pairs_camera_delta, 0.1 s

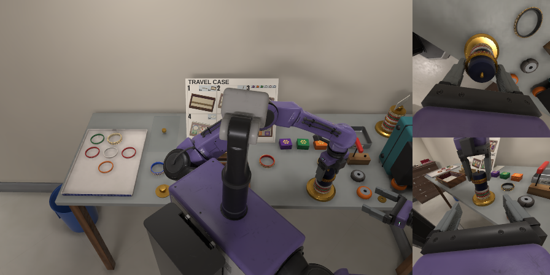R 598 223 1139, -69 -34 64, 71 -51 49, 94. L 470 140 1232, 2 70 71, 91 -31 28, 69. Base. Camera 1858, -2 -70 -71

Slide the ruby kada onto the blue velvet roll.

R: position x=+0 y=+0 z=+0 | L: position x=+1 y=+11 z=+12 rotation rx=+0.0 ry=+0.0 rz=-0.1 grip=-2 | base forward=+0 left=+0 turn_left=+0.0
